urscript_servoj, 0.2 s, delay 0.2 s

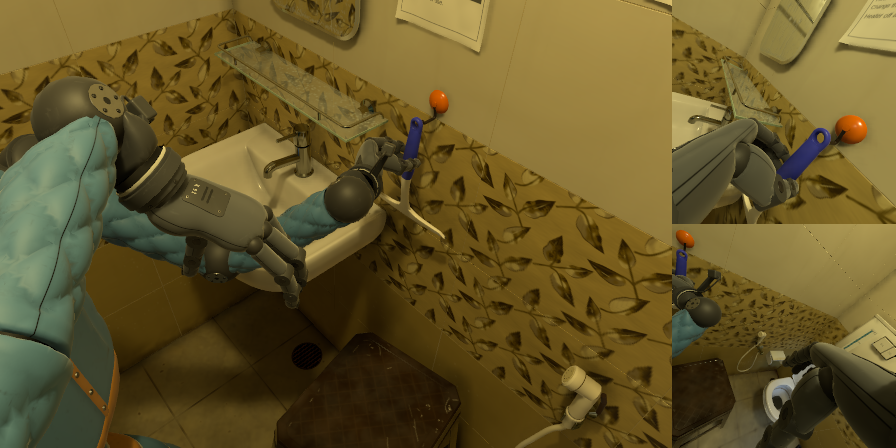R joints 128 3 -77 96 -95 103 -88, 427 69 1196, 0 0 -100, 100 0 0, 96, tips 17 -13 122, 29 106 124, 6 107 125, -18 107 121. L joints 47 13 -5 95 -54 -95 124, 626 485 1058, 78 52 -36, 55 -83 0, 20, tips 17 -26 123, 25 -62 124, 6 -63 125, -14 -58 121. Torso joints 314. Camera 561 -280 1609, -6 72 -69, 100 9 0
servoj([2.2311, 0.0577, -1.3511, 1.6831, -1.6571, 1.7937, -1.5389]) # right
rq_move(0) # right
set_thumb([0.017, -0.013, 0.122]) # right
set_index([0.029, 0.106, 0.124]) # right
set_middle([0.006, 0.107, 0.125]) # right
set_ring([-0.018, 0.107, 0.121]) # right
servoj([0.8116, 0.2221, -0.0919, 1.6567, -0.9407, -1.6543, 2.1570]) # left
rq_move(202) # left
set_thumb([0.017, -0.026, 0.123]) # left
set_index([0.025, -0.062, 0.124]) # left
set_middle([0.006, -0.063, 0.125]) # left
set_ring([-0.014, -0.058, 0.121]) # left
set_torso([0.314])

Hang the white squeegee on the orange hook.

servoj([0.8175, 0.2207, -0.0923, 1.6440, -0.9409, -1.6487, 2.1628]) # left
rq_move(242) # left
set_thumb([0.019, -0.054, 0.113]) # left
set_index([0.024, -0.048, 0.119]) # left
set_middle([0.006, -0.052, 0.119]) # left
set_ring([-0.014, -0.055, 0.120]) # left
